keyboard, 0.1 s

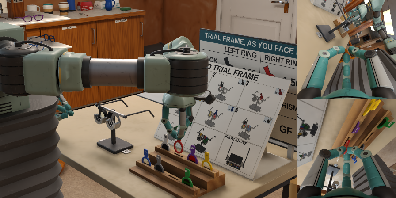R 84 519 1270, 0 100 0, -76 0 -65, 0, tips 0 -10 146, 6 4 145, -6 4 145. L -273 529 1498, 78 11 -62, 9 -99 -6, 11, tips 0 14 147, 12 -7 146, -12 -7 146. Base. Camera 633, 0 31 95, 100 0 0

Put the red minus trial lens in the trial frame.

R> r5 x1
